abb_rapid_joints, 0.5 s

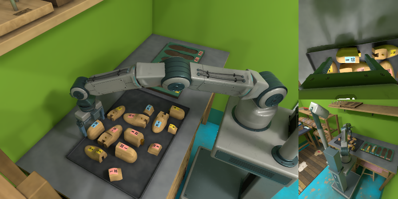R joints -35 68 -22 45 21 70 26, 685 323 63, 0 0 -100, -12 -99 0, 103. Torso joints 515. Base. Camera 202 727 802, 31 -63 -71, -90 -44 0
MoveAbsJ [-35.2,68.0,-21.7,45.1,21.2,69.6,26.1], vmax, fine, tool0;
g_MoveTo 103.5;
Set_torso [515.2];
Set_base [0.0,0.0,0.0];

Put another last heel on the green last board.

MoveAbsJ [-35.0,71.0,-21.0,45.1,21.4,66.6,26.0], vmax, fine, tool0;
Set_base [0.2,0.0,0.0];
